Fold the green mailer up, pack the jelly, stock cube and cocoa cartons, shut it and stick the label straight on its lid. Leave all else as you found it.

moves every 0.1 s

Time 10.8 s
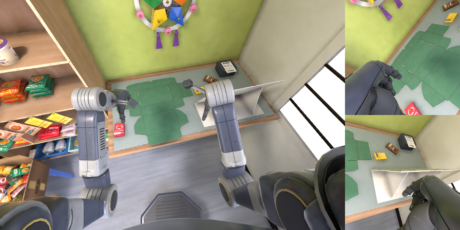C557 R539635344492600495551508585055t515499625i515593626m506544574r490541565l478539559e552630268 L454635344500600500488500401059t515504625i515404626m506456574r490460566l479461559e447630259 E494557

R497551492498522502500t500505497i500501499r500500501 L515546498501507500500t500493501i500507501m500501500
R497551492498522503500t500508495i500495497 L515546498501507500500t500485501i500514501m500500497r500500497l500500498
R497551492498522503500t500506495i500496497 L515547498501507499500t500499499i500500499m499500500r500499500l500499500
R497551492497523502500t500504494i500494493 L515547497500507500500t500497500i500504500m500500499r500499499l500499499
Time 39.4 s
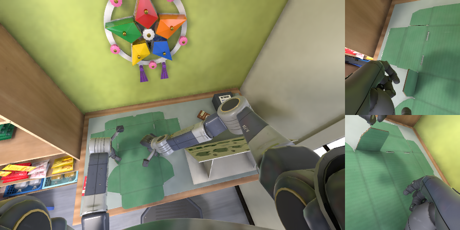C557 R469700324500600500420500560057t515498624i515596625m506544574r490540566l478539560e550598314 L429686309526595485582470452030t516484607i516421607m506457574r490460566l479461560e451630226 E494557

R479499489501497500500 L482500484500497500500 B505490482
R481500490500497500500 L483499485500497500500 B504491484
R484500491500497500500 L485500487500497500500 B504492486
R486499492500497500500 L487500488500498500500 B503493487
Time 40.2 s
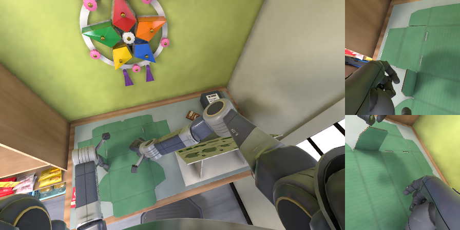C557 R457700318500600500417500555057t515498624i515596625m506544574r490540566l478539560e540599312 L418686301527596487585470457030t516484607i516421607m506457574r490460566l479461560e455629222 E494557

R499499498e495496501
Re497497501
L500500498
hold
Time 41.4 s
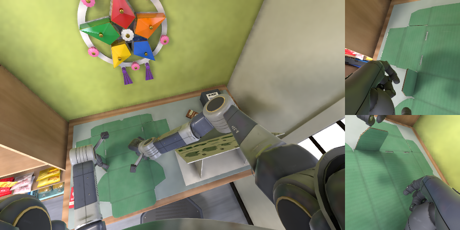C557 R457695318500600500416500555057t515498624i515596625m506544574r490540566l478539560e540595314 L418682300526596487585471457030t516484607i516421607m506457574r490460566l479461560e456628222 E494557

Re502504507 Le499516503
Re502505507 Le499518503
Re503505507 Le498519504
Re503505508 Le498520505
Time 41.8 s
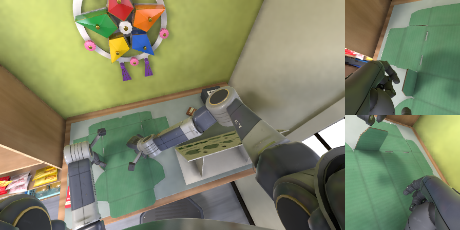C557 R457688318500600500416500555057t515498624i515596625m506544574r490540566l478539560e541590317 L418675300526596487585471457030t516484607i516421607m506457574r490460566l479461560e456628222 E494557

Re502505508 Le498522506
Re502506507 Le498523507
Re502506507 Le497523508
Re502505506 Le497523508
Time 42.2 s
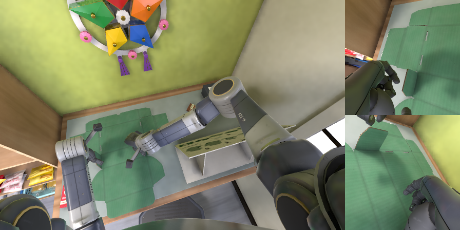C557 R457678318500600500416500555057t515498624i515596625m506544574r490540566l478539560e543583321 L418665300526596487585471457030t516484607i516421607m506457574r490460566l479461560e455629224 E494557

Re502505506 Le497523509
Re502505506 Le496523510
Re502505505 Le496522511
Re501505504 Le496520511
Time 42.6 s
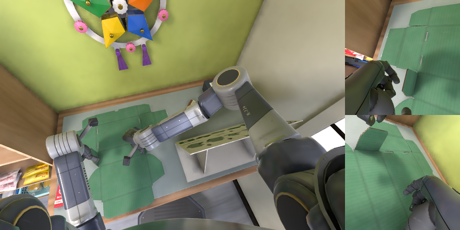C557 R457669318500600500416500555057t515498624i515596625m506544574r490540566l478539560e544577323 L418656300526596487585471457030t516484607i516421607m506457574r490460566l479461560e454630228 E494557

Re501504503 Le496518510
Re501503503 L500500500e496516509
R501500499e501503502 Le497513508
Re500503502 L501500499e498511507
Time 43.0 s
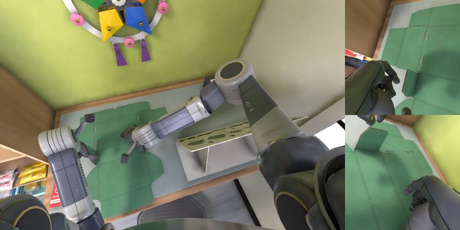C557 R457663318500600500416500555057t515498624i515596625m506544574r490540566l478539560e544573324 L418650300526596487585471457030t516484607i516421607m506457574r490460566l479461560e452631231 E494557

R500501499 L501500499e498508505
Le499505503
hold
R501499499
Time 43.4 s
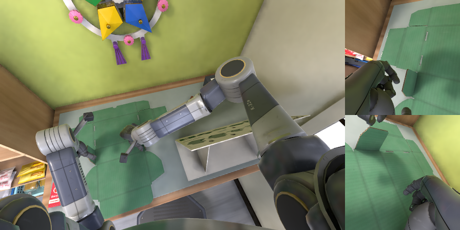C557 R457662318500600500416500555057t515498624i515596625m506544574r490540566l478539560e544572325 L418649300526596487585471457030t516484607i516421607m506457574r490460566l479461560e452631233 E494557

hold
hold
hold
R501492499500498500500 L500501508501503501500
R500482500500495500500i500499500 L500502519502507501500
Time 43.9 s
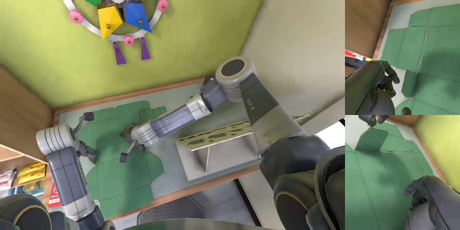C557 R457661318500600500416500554057t515498624i515596625m506544574r490540566l478539560e545570325 L418649302526596487585471455030t516484607i516421607m506457574r490460566l479461560e451632234 E494557

R499470503500491500500e500468504 L500503531502511502500
R497464506500488500500t500502500e499455504 L499505540503514503500
R495470510500485500500t500507501i500495501l501500499e494456500 L499506541503514503500
R492480513499484500500t500502500i500498500l501500500e492465498 L500507536503512502500
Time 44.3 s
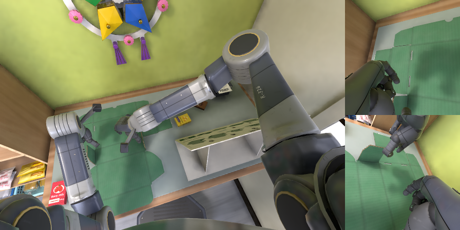C557 R455647321500600500408500538053t515501624i515594626m506544574r490540566l478539560e544554326 L417651318520597486575475439030t516484607i516421607m506457574r490460566l479461560e447632243 E494557

R491487514499484500500t499502500i500498500e491477497 L499506532503511502500
R491498515500485500500t500506500i501496500e494498499 L499506529503510502500
R491510514501486501500t500501500i500499500e502526502 L500506527503509502500
R492515514500486501500t500499500e510550503 L500506527503509502500
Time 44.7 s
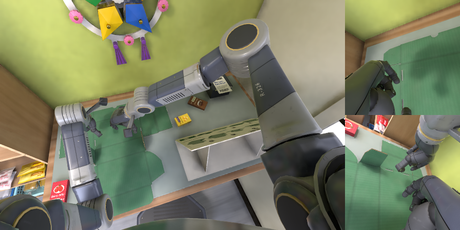C557 R451646328500600500401500516046t515505625i515590626m506544574r490540566l479539560e542553326 L417654332515598486565480427030t516484607i516421607m506457574r490460566l479461560e445631251 E494557

R494520513500485500500e511559499 L500508530502510502500e495496518
R495529511500484500500e504558492 L500510539503513502500
R497535507500486501500e495550489 L499513546504515503500
R499531502501491500500 L498517547504516503500
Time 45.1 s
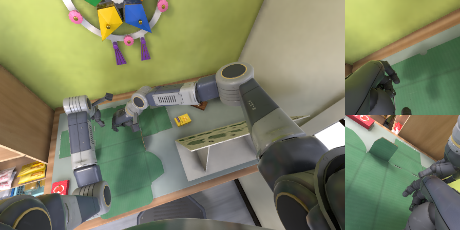C557 R448659333500600498400500495049t515503624i515591626m506544574r490540566l479539560e543577323 L416659349509599487551484415030t516484607i516421607m506457574r490460566l479461560e442629261 E494557

R500522500501498500500 L499516545504516503500
R501517499501504501500 L499514540504514503500
R501515499501506501500 L500513530504511502500
R501512498501505500500 L500513517503507501500
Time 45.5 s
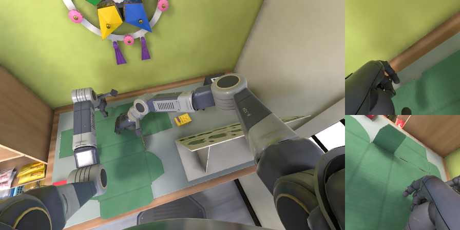C557 R448667333500600499400500497049t515503624i515591626m506544574r490540566l479539560e542583321 L415666367504599490532490406030t516484607i516421607m506457574r490460566l479461560e438624271 E494557

R501511498500504500500 L500513506502503501500
R502514498 L501514500
R503517498t502502500 L501513498
L500508499
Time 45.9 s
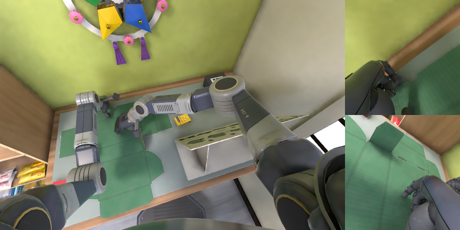C557 R446668334499600500400499501051t513500624i516589626m506544574r490540566l479539560e541584322 L414672369502600492529491405030t516484607i516421607m506457574r490460566l479461560e437624273 E494557

Rt503504501 L500503499
Rt503504501i499503499 L501501495
Rt504505501 L502501491
R504517498 L502501490
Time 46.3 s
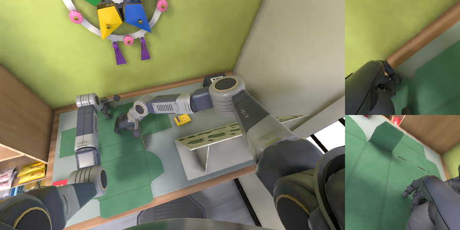C557 R447668334499600499400499500051t513500624i516589625m506544574r490540566l479539560e541584322 L415672367502600492530492405031t516484607i516419607m506457574r490460566l479461560e438626271 E494557

Rt504506501i499504500 L502501491498500499500i500503500
Ri498504500 L501501494495500499500
R504517498501501499500t504507501 L500500497492500498500i501509499
L499498498488500496500i501511499
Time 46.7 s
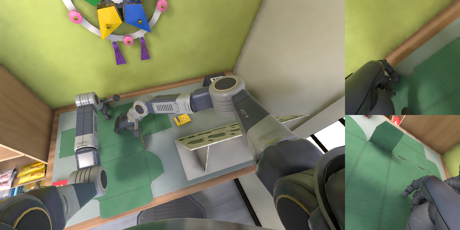C557 R446668334499600500400499501051t514501624i516590625m506544574r490540566l479539560e540583322 L415671365503599487529487405034t516484607i515414608m506457574r490460566l479461560e437625272 E494557

Rt504507501i497504500 L499496498485500495500i501513499
Rt505508501 L499495499484500495500i502514498
L500494498483500495500i502515497
Rt505509502i497505500 L500494497482500495500i502516497
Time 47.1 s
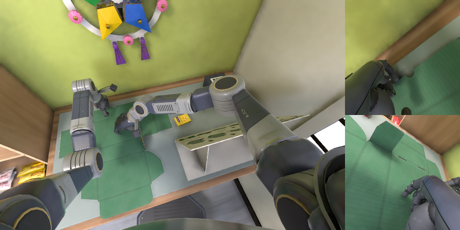C557 R447668334499600500400499500051t514501624i516590625m506544574r490540566l479539560e541583321 L415668365510594466527465411034t516484607i515415609m506457574r490460566l479461560e434617284 E494557

Ri496505500 L501494496483500495500i502517496
Rt505510502 L501493494485500495500i502518496
Rt501508501i500497500 L503491494488500496500i502517496
Rt500518500i501484500m500500498r500500498l500501498 L504491492491501497500i502517496
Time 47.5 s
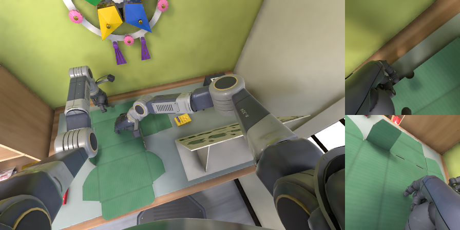C557 R447668334500600500400500501054t516500625i514593626m506544574r490540566l479539560e541583321 L415664365515584448525446420032t516484607i515418607m506457574r490460566l479461560e431607295 E494557

Rt501530498i503471498m500500497r500500497l500500497 L504493492i502517496
Rt501540496i503463496m500500497r500500497l501500497 L504499495499501499500
R506517497500500499500t501537497i503467497m500500497r500500497l501500497 L503505499503500500500i502513498
Rt501525498i502484498m500500497r500500497 L498506509508500502500i499493503
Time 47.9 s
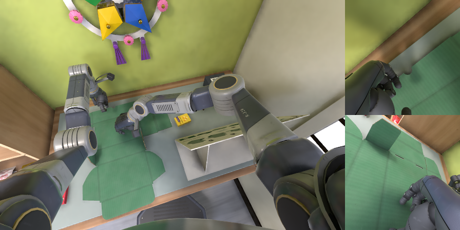C557 R447668335501600500400501502027t515512624i517563623m506544570r490540562l479539556e540582322 L416662365516584448524446420024t516484607i518435604m506457574r490460566l479461560e431607295 E494557

Rt500491500i498528502m500500503r500500502l500500502 L496510511510500503500i498488504
Rt500487500m500500505r500500505 L496513508510499503500
R499501501500500500500t500485500i498531502m500499504l500500502 L498500499498500499500i499495501
Rt499487499i498533500m500500502l500500502
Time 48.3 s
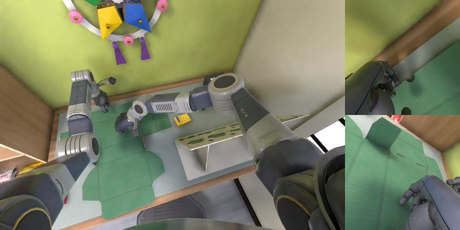C557 R448667335503600500400503502042t515503624i516577626m506544574r490540566l479539558e540581322 L415665367514588454526452416030t516484607i516423608m506457574r490460566l479461560e432609293 E494557

Rt500497500i499527497
Rt500503500i500510498
Ri500502500
R501502497t500503500i500497501
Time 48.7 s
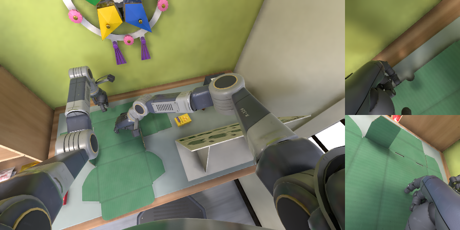C557 R448668334502600499400502502057t515500624i515600624m506544574r490540566l479539559e541582321 L415664366514587453525451417030t516484607i516422608m506457574r490460566l479461560e432609292 E494557

R501508495501499500500t500503500i500495501 L500500499501500500500
R502515493501499501500i501494501 L499502500502500501500
R504516493500499500500t501505501i501493502 L499506500505499502500
Rt502507501i502493502 L500511501508499503500
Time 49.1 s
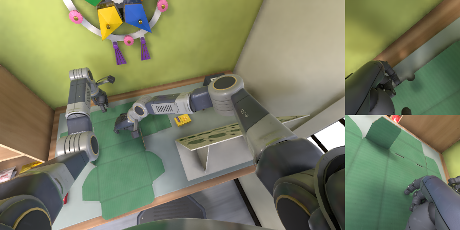C557 R447668334501600501400501502057t513499624i513598624m506544574r490540566l479539559e540583321 L415665367513588455526453415030t516484607i516422608m506457574r490460566l479461560e432610291 E494557

Rt503507501i502491502 L500513501507500502500
R504517495t504508501i503490501 L500511501505500501500
Rt504509501i503489501 L500506498503500501500
Rt504511501i503488501 L501503494
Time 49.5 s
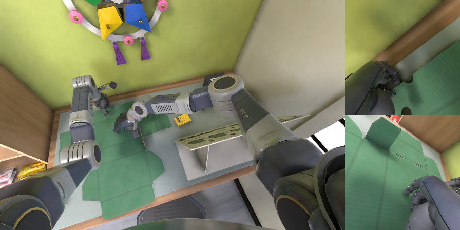C557 R446668335500600501400500502057t513498624i514597624m506544574r490540566l479539559e540583321 L415670367511593464527462412030t516484607i516422608m506457574r490460566l479461560e433615287 E494557

Rt504512501i503487502 L502501492
Rt504513501i503485502 L502500492
Ri503484502 L502495493
Rt504515501i503483502 L502488493i501504499
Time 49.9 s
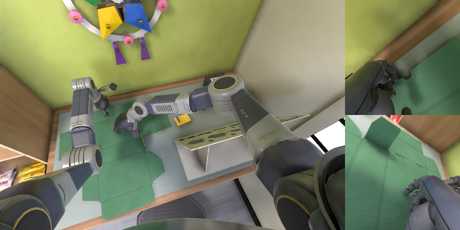C557 R446668334500600501400500502057t514498624i514596624m506544574r490540566l479539559e540583321 L415668365511593465527463411032t516484607i515417608m506457574r490460566l479461560e434617284 E494557

Rt505516501i503482502 L502483491i501506499
R506517493t505517501i503481502 L503480488499501499500i501508499
Rt505518501i503480501 L504482487497501499500i501509499
Rt505519501i502479501 L505486487496501499500i501510498
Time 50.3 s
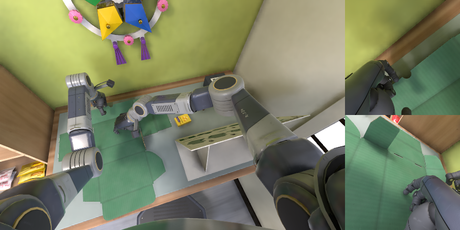C557 R447668334500600501400500502057t514498624i516596625m506544574r490540566l479539559e541583321 L416660361511593464527462411033t516484607i515416608m506457574r490460566l479461560e434618282 E494557

Rt505520501i502478501 L504492491i502511498
Rt505522501i501478501 Li502512498
Ri501477501 Li502511498
Rt505523501 Li501510498
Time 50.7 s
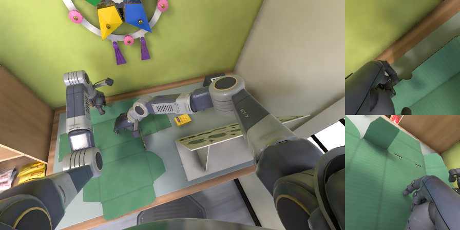C557 R446668334499600501400499502056t514498624i515594625m506544574r490540566l479539559e541583321 L416658360511592463526461412030t516484607i516421607m506457574r490460566l479461560e434618282 E494557

Rt506524500i502477500 Li501509499
Rt506525500i502478500
Rt506525500i502478500 Li501506500
hold
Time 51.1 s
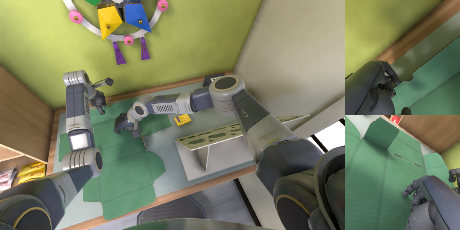C557 R446668334499600501400499502051t515501624i515590625m506544574r490540566l479539559e541583321 L416658360511592463526461412029t516484607i516424606m506457574r490460566l479461560e434618283 E494557

Rt506524499 L502505501500500500500i500504501
Rt505523499 L500507507502500500500
L499510511503501502500i500503501
Ri501481500 L498513513504501504500i500502500
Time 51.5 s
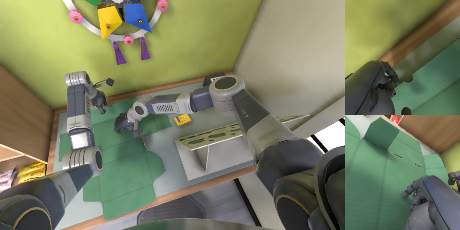C557 R446668334499600501400499502046t516505624i515589626m506544574r490540566l479539559e541583322 L416660363510593465527464411028t516484607i516425608m506457574r490460566l479461560e434618283 E494557

Rt504520500i501482500 L498513511503502507500i500501500
Rt504518500 L498512508501503510500i500499500
Ri502484500 L499513505498504511500i500497500
Rt504516500i502485500 L500514502496505511500i499496500
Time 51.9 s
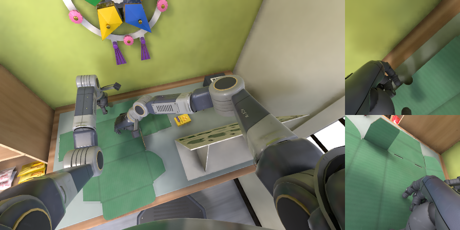C557 R446668334499600501400499502044t516507624i515587626m506544574r490540566l479539559e540583322 L414666367496594466528468409029t516484607i516425608m506457574r490460566l479461560e435617284 E494557

Rt504515500i502486500 L500511501497504509500
Rt503514500 L500506500497502507500i500498500
Ri502487500 L501503496497502505500
Rt503513500 L502501493498502505500
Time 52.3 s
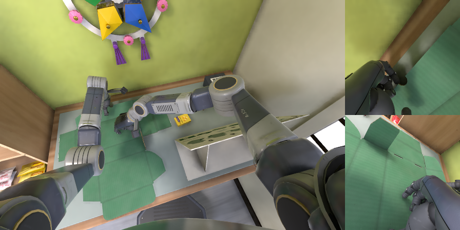C557 R446668334499600501400499502044t516507624i515587626m506544574r490540566l479539559e540583322 L414669366483591462527467410030t516484607i516422608m506457574r490460566l479461560e436617285 E494557

Rt503512501i502488500 L503500490498502506500
Rt503511501i502489500 L504498489496502506500
Rt502511501 L502492491493503506500
Rt502510500i501491500 L501484495491504505500
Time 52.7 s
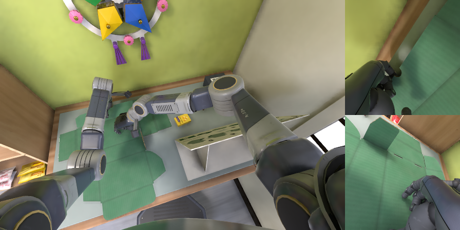C557 R446668334500600501400500502044t516506625i515587626m506544574r490540566l479539559e540583322 L415667362474587457527464411031t516484607i516421608m506456574r490460566l479461560e437619283 E494557

Rt502509500i501492500 L502480494489505502500
Ri501493500 L502479491487504499500i500502499
Rt501508500 L502480488489501496500
Rt501507500i501494501 L501483486493499493500i500504499
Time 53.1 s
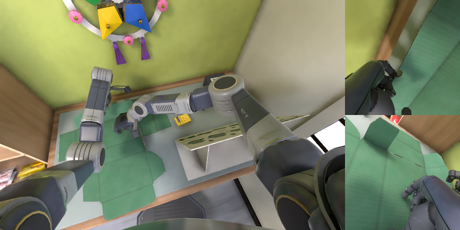C557 R446668334500600500400500502044t516506625i515587625m506544574r490540566l479539559e540583321 L416658357472578445522449417032t516484607i516418608m506456574r490460566l479461560e436615288 E494557

L500487482496500492500
Rt501506500i501495501 L499491478498502492500i500506499
Rt501505500i501496500 L498497477501503492500
Rt501504500 L498501478505503493500i500507499
